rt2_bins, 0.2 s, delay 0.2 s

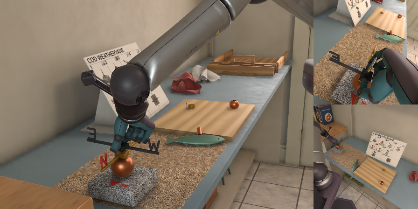R 657 167 913, 35 -14 -93, -37 -93 0, 12, tips 18 28 106, 17 65 108, 6 45 62, -10 43 56, -22 42 51. Base. Camera 557 988 1257, 1 -96 -28, -100 0 -3

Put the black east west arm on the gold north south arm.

0 128 128 129 128 128 128 200 127 123 128 127 132 128 128 128 130 128 127 130 128 128 128 128 128 128
